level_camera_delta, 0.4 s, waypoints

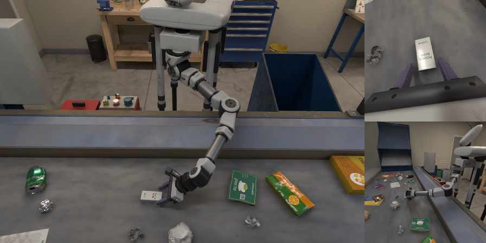R -85 894 522, -72 69 5, 6 0 100, 60. Base. Camera 1756, 1 67 75, 100 -1 0

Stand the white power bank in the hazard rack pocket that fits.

R491517502500500500500 B500500500
